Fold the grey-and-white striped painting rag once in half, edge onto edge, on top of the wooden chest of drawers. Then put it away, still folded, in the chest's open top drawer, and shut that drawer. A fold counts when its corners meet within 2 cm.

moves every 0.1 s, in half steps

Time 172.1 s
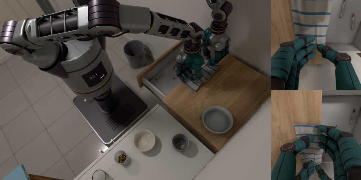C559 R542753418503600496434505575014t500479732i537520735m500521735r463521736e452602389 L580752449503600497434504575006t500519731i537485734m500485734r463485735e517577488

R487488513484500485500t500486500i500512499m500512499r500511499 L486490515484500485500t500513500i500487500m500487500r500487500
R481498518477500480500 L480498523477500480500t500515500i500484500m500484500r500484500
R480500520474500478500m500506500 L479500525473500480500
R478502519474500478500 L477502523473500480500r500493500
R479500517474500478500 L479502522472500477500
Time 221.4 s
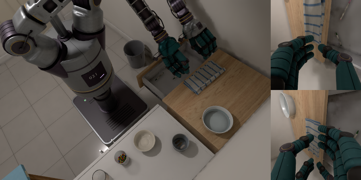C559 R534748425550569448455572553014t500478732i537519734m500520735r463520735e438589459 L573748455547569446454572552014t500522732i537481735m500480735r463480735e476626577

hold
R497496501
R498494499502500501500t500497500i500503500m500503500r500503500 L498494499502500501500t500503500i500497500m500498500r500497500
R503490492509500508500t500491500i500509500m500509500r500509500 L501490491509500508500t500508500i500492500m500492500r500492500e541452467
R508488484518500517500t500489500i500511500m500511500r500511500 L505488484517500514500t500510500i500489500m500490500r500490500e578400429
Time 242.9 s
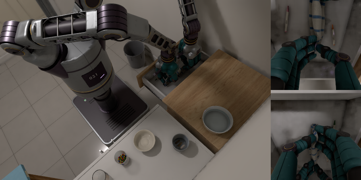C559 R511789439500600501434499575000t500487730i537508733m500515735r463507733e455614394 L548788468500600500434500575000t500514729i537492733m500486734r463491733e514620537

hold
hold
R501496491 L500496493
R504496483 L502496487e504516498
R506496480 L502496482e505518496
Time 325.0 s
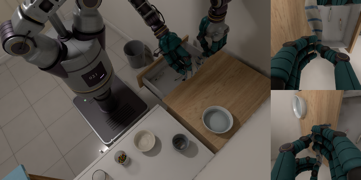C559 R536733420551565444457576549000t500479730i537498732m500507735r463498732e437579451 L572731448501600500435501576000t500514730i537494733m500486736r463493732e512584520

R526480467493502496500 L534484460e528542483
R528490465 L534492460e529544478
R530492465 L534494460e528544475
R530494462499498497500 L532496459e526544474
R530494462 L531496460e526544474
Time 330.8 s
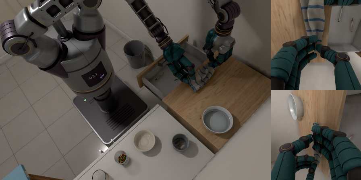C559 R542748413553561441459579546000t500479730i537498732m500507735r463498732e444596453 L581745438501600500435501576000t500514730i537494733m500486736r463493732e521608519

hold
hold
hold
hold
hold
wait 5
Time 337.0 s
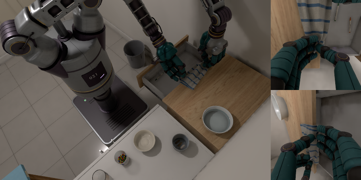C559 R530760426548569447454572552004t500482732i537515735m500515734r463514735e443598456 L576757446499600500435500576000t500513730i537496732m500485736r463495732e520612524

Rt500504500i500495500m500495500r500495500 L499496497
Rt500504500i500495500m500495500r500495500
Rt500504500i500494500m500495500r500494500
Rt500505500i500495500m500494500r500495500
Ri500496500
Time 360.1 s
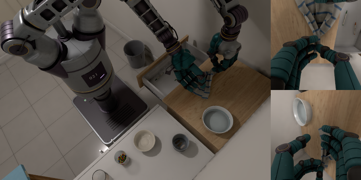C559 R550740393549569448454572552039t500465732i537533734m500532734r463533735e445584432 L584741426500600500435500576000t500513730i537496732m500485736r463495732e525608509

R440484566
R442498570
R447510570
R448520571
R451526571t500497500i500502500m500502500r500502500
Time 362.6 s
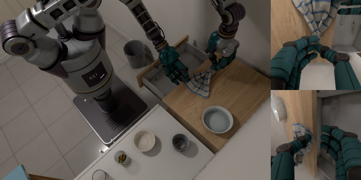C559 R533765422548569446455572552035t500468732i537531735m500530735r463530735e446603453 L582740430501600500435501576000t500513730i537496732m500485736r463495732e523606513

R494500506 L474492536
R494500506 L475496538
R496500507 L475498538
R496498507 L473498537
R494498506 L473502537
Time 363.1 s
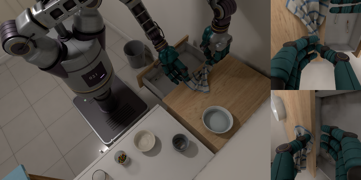C559 R533766423548569446455572552037t500465732i537531735m500531735r463531734e446603454 L576739439501600500435501576000t500513730i537496732m500485736r463495732e518601522

R494498506t500502499 L477504535
R494498506t500503499 L483518530
R494498506 L492530519
Rt500503499 L504536505e514542497
L515532491e517548492
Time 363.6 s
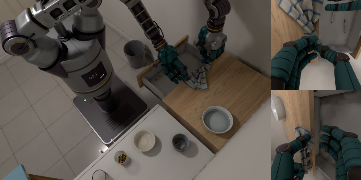C559 R532766424548569446455572552037t500466732i537531735m500531735r463531734e445603455 L572745446500600500435500576000t500513730i537496732m500485736r463495732e517604526

L520530484e519542482
Rt500504499 L520528484e519538479
L517524485
L514520490
L508516496
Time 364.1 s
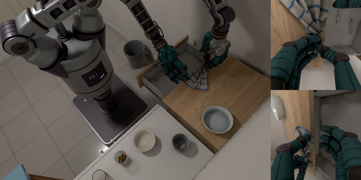C559 R532765424548569446455572552036t500466732i537531735m500531735r463531734e445603455 L578755442499600500435499576000t500513730i537496732m500485736r463495732e521613521

L502510501
L498504503
Rt500504499
hold
hold
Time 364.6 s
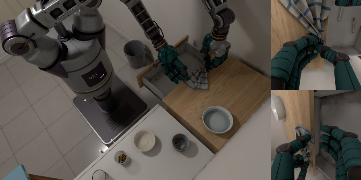C559 R532765424548569446455572552036t500467732i537531735m500531735r463531734e445603455 L579757442500600500435500576000t500513730i537496732m500485736r463495732e522614521

hold
R497498501t500501500i500494500m500494500r500495500
R498496499t500501500i500491500m500492500r500493500
R499494497t500499500i500487499m500487499r500489500
R501490496t500499500i500494499m500494499r500495500
R502486494t500499500i500494500m500495500r500495500
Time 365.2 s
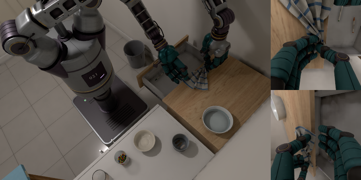C559 R532765424548569446454572552026t500467732i537521735m500521734r463522734e446603454 L579757442500600500435500576000t500513730i537496732m500485736r463495732e522614521

R502486494t500501500i500495500m500496500r500495500
R501486496t500501500 L493496503
R501486498i500494500m500495500r500495500 L491496506
R500488500i500495500m500495500r500495500 L489496510
R498490499i500495500r500495500 L488496511
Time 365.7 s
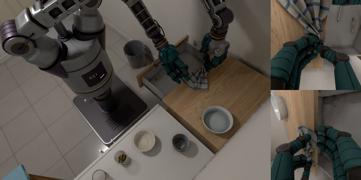C559 R533762423548569447454572552019t500467732i537513735m500514734r463515735e445600453 L578757444500600500435500576000t500513730i537496732m500485736r463495732e521613522

Ri500495500m500495500r500495500 L487496513
Ri500495500m500495500r500495500 L488494511
R497494501i500495500m500495500r500495500 L491494511
R496494502t500499500m500495500r500495500 L493496507
Rt500501500i500499500m500499500r500499500
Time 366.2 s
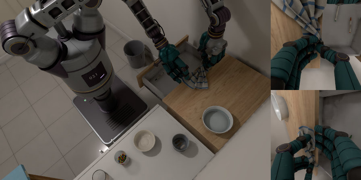C559 R533762423548569446454572552012t500467732i537506735m500507735r463508735e445600453 L576757446500600500435500576000t500513730i537496732m500485736r463495732e520611524

Rt500506499i500498499m500498499r500498499
Rt500505500i500499500m500498500r500498500
Rt500505500
Rt500504500
Rt500504500r500499500
Rt500504500
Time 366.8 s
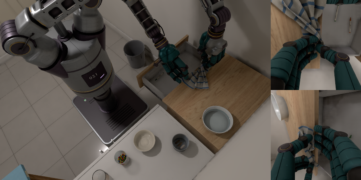C559 R533762423548569446454572552003t500474731i537505735m500505735r463505735e445600453 L576757446500600500435500576000t500513730i537496732m500485736r463495732e520612524

R494496501t500504501
R492496504t500504500
R493496507t500505500
R494496506t500506500
R494496501
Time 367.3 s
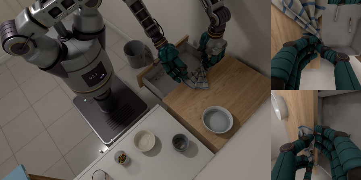C559 R533762424548569446454572552000t500478732i537505735m500506735r463505735e445600454 L576757446500600500435500576000t500513730i537496732m500485736r463495732e520612524

R496494499t500506499
Rt500503499
R497494501t500508497i500497499m500494498r500497499
Rt500512495i500495498m500492497r500494498
Rt500515494i500494497m500490496r500493497
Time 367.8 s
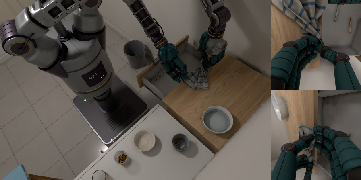C559 R532761424548569446454572552000t500480733i537504734m500508736r463504734e445599454 L576757446500600500435500576000t500513730i537496732m500485736r463495732e520612524

hold
hold
Rt500514494
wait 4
L498494499t500493497i500499501m500509497r500498501
L501494498t500500499i500492502m500502498r500492502
L503492495t500508501i500486502m500496498r500487502
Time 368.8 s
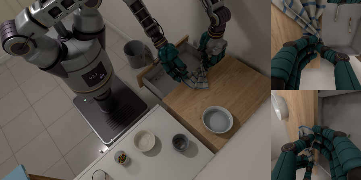C559 R532761424548569446454572552000t500481732i537499732m500509736r463498732e445599454 L576756446500600500435500576000t500513730i537494733m500485736r463493732e520612524

L503490492t500510502i500485502m500494499r500487502
L502484494t500511502m500493499
L501476498t500505501i500496501m500497501r500497501
L498462499t500507500i500494500m500494500r500494500
L497450501498500499500t500502500i500497500m500498500r500497500
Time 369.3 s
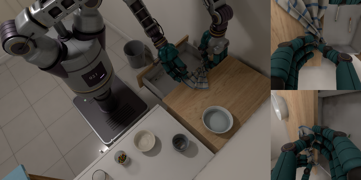C559 R532761424548569446454572552000t500481732i537499732m500509736r463498732e445599454 L577752445500600500435500576017t500524732i537479735m500479735r463480735e520609523

L494448506494500494500t500507500i500492500m500493500r500492500
L490458512488500490500t500511500i500489500m500489500r500489500
L485474519478500483500t500516500i500484500m500484500r500484500e452480576
L481488521472500477500t500516500i500485500m500485500r500485500e441490593
L479496525470500476500e437494593
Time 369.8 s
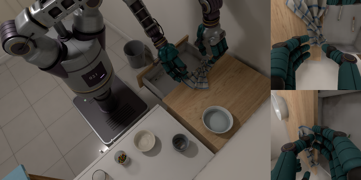C559 R532761424548569446454572552000t500481732i537499732m500509736r463498732e445599454 L575743448514598486436519574049t500539732i537462735m500462734r463462734e509599538

L479498522469500477500t500501500i500499500m500499500r500499500
L481500521469500477500t500503500i500497500m500497500r500497500
L479504522469502475500t500508500i500492500m500492500r500492500e433538590
L477508521469502475500t500513500i500488500m500488500r500488500e425574604
R497496501 L477512521469500475500t500510500e417598604
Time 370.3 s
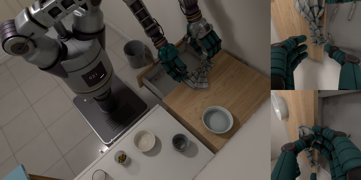C559 R532761424548569446454572552000t500481732i537499732m500509736r463498732e445599454 L571744453535585461445552565069t500550732i537452735m500452735r463452735e491604561

L481516518469500475500e412616598
L482518517469500475500e401632593
L483530515472500477500e403648575
L484546513475500479500e409654555
L490552508479498484500e422644535
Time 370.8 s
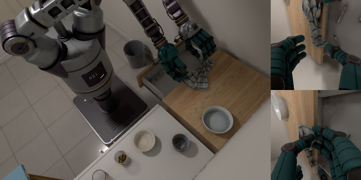C559 R532761424548569446454572552000t500481732i537499732m500509736r463498732e445599454 L568751456550564442458576549079t500555732i537447735m500447735r463447735e467636582

L491550506486498488500e439624517
L493530503e465574506
hold
hold
hold
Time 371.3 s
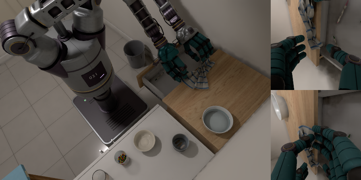C559 R532761424548569446454572552000t500481732i537499732m500509736r463498732e445599454 L567758457553558438462581544079t500555732i537447735m500447735r463447735e459652585

hold
hold
hold
L499496497
hold
hold
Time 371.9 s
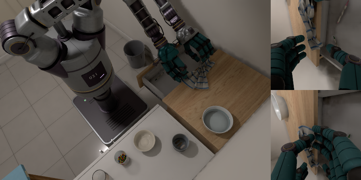C559 R532761424548569446454572552000t500481732i537499732m500509736r463498732e445599454 L567758456553558439462581544079t500555732i537447735m500447735r463447735e459652584

L497496501
hold
L498500496t500506500i500495500m500495500r500495500
L499508487t500508500i500492500m500492500r500492500
L503512481i500493500m500493500
L509510479
L513504480
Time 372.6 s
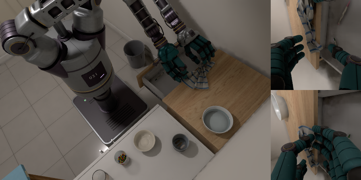C559 R532761424548569446454572552000t500481732i537499732m500509736r463498732e445599454 L569761453553558438462581544093t500562732i537440735m500440735r463440735e461657583

L516498479
L516492479
L513486480
L509480487
L502474494
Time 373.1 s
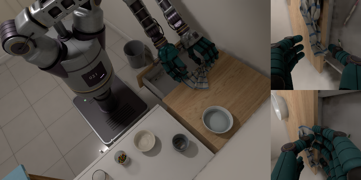C559 R532761424548569446454572552000t500481732i537499732m500509736r463498732e445599454 L573760448553558439462581544094t500562732i537440735m500440735r463440735e467657580

L496468499
L492466504e493484507
L493468507e493482507
L492472509e496476507
L493478507t500494500i500506500m500506500r500506500e496480507
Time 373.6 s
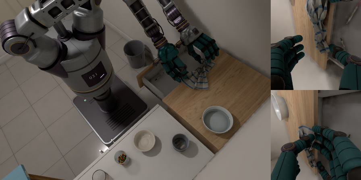C559 R532761424548569446454572552000t500481732i537499732m500509736r463498732e445599454 L572752449553559439462581544094t500562732i537440735m500440735r463440735e466652582

L495488504t500489500i500511500m500511500r500511500e498492503
L493500503t500488500i500512500m500512500r500512500
L492506504t500488500i500512500m500512500r500512500
L491510506498500499500t500488500i500512500m500512500r500512500
L490510508t500487500i500512500m500512500r500512500
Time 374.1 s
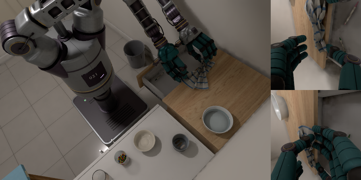C559 R532761424548569446454572552000t500481732i537499732m500509736r463498732e445599454 L571753450553558438462581544064t500548732i537456735m500456735r463455735e464652582

L492510509t500487500i500512500m500512500r500512500
L492510509t500487500i500512500m500512500r500512500
L490510508t500497500i500502500m500501500r500501500
L490510508t500493498i500504499m500504499r500504499
L494506506t500496500i500504500m500504500r500504500
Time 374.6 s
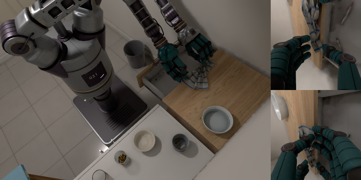C559 R532761424548569446454572552000t500481732i537499732m500509736r463498732e445599454 L569757453553558438462582544039t500534732i537468735m500467735r463467734e461655583

L495502504t500495498i500503499m500504499r500504499
Lt500500501i500501500m500501500r500501500
Lt500499500i500501500m500501500r500501500
Lt500495499i500503500m500502500r500502500
Lt500490497i500506499m500505499r500505499
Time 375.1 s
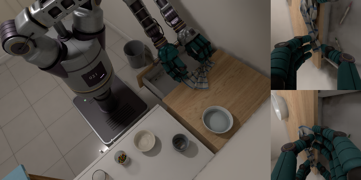C559 R532761424548569446454572552000t500481732i537499732m500509736r463498732e445599454 L568758453553558438462582544030t500530731i537472734m500471734r463471734e460655583

Lt500489496i500506498m500506498r500506498
L497498501t500493498i500504499m500504499r500504499
Lt500499500i500501500
L496498502t500503502m500500501r500499501
Lt500504502i500499501m500499501
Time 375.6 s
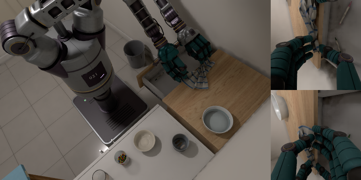C559 R532761424548569446454572552000t500481732i537499732m500509736r463498732e445599454 L568758453553558438462582544017t500522729i537476733m500476733r463476733e460655583

Lt500504502
hold
Lt500502501
hold
L496494499t500497499i500502500m500502500r500502500
L493494500t500492497i500505499m500504499r500504499
L492498502t500489496i500506498m500505498r500506498
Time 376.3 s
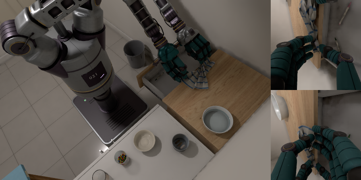C559 R532761424548569446454572552000t500481732i537499732m500509736r463498732e445599454 L568758453553558438462582544014t500521729i537478734m500478733r463478733e460655584

L492504504m500505499r500505499
L494506506t500494498i500503499
L494504506i500502500m500503500r500502500
L492502504t500497500i500503500r500502500
L493502503m500502500r500502500
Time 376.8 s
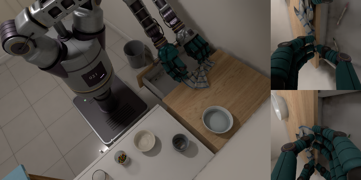C559 R532761424548569446454572552000t500481732i537499732m500509736r463498732e445599454 L566760455553558438462582544002t500513727i537483732m500483732r463483732e458656584

Lt500498500i500502500m500502500r500502500
L497498501t500498500i500502500m500503500r500503500
Lt500498500i500502500
Lt500497500i500502500r500502500
Li500502500m500503499r500502500
Lt500496499i500502500m500504499r500502500
Li500502500m500505499r500502500
Lt500496499i500502500r500502500
